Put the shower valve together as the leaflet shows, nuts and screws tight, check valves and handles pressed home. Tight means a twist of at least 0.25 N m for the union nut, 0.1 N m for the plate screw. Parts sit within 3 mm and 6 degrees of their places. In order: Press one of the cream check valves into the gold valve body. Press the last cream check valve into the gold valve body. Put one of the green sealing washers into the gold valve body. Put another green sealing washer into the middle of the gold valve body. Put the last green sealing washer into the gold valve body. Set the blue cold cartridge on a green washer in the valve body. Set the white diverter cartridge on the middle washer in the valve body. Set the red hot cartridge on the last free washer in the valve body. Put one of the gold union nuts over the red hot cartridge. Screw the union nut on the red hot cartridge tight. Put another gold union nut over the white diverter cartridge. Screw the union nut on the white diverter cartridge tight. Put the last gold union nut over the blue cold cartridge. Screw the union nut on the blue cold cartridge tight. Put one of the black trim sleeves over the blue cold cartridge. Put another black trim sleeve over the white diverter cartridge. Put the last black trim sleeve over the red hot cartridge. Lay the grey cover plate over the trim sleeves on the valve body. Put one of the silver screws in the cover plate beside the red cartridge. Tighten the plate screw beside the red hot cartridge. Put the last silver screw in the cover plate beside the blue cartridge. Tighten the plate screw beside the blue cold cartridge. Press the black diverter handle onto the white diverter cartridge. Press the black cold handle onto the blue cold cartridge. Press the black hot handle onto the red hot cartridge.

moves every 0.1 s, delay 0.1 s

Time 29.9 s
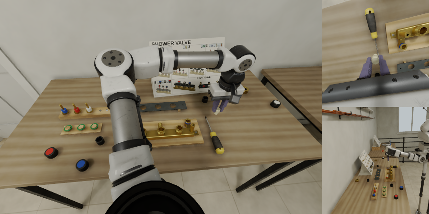C547 R556612344501600500401501490020e467551324 E494547

R448503502500500501500
R453508501
R467517500
R483525499
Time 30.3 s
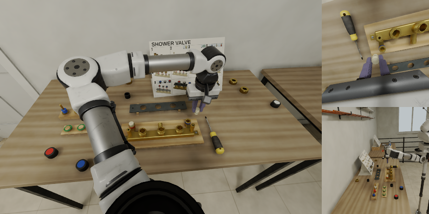C547 R538613345500600500401500490020e450553315 E494547

R494524499
R497517498
R499508499
hold
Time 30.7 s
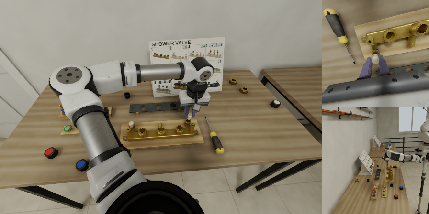C547 R531622344500600500401500490020e446557314 E494547

hold
R500500500
hold
R500501500
R499503500
R499505500
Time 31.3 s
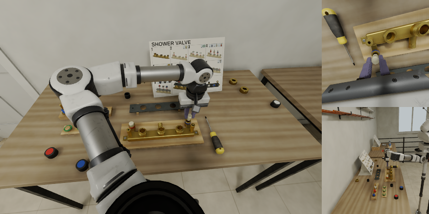C547 R531623344500600500401500490020e446557314 E494547

R499505500
R500505500
R500505500
R500505500
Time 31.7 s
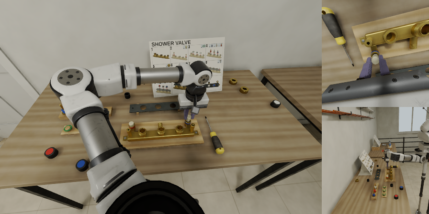C547 R530625344500600500401500490020e445558314 E494547

R500504500
R500505500
R500505500
R500505500
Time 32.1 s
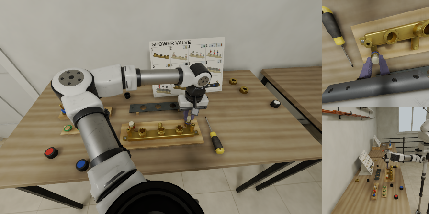C547 R530627344500600500401500490020e445559314 E494547

R500505500
R500505500
R500505500
R500505500
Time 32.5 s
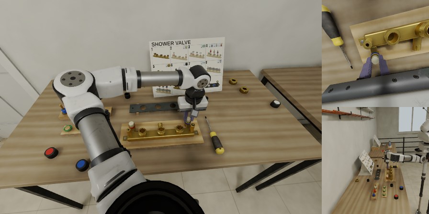C547 R530629344500600500401500490020e445560315 E494547

R500505500
R499505500
R499506500
R499507500
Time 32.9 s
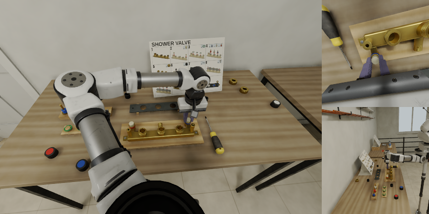C547 R530630344500600500401500490020e445561315 E494547

hold
R500501500
hold
hold
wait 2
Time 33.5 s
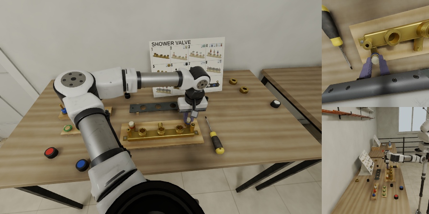C547 R530630344500600500401500490020e445561315 E494547

hold
R499500500
R499499500
hold
R499498500
hold
hold
hold
R500500500500500500500
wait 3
R500500500500500500520
hold
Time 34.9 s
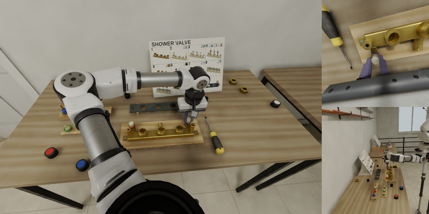C547 R530630344500600500401500490020e445561315 E494547

hold
hold
hold
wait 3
R500489500
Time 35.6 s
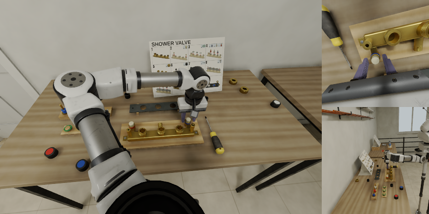C547 R530630344500600500401500490040e445561315 E494547

R499478500
R498465500
R495460499
R482461499
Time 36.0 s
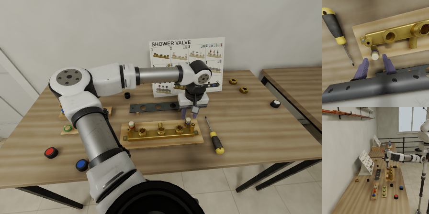C547 R530622344500600500401500490040e445557313 E494547

R468470499500500501504
R454483499
R449494498
R446499498
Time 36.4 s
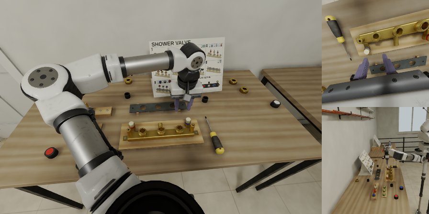C547 R519610344500600500401500490040e437552305 E494547

R446500498
R446500499
R447501499
R447500499
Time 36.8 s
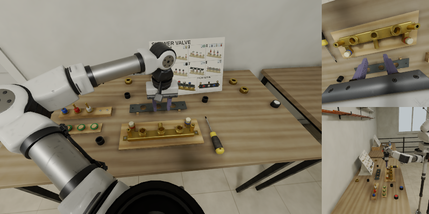C547 R497609343500600500401500490044e424555290 E494547

R446499498
R446499498500500500504
R446500498
R446501498
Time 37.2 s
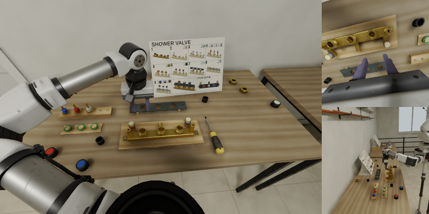C547 R475609342500600500401500490044e415559275 E494547

R447501498
R447500499
R446499499
R446499499
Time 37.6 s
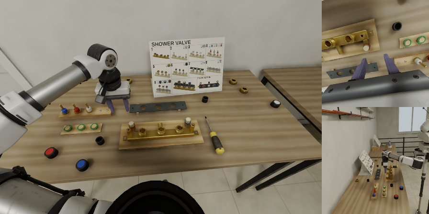C547 R454609342500600500401500490048e410562263 E494547

R447501498500500501505
R448505498
R450511498
R461526499
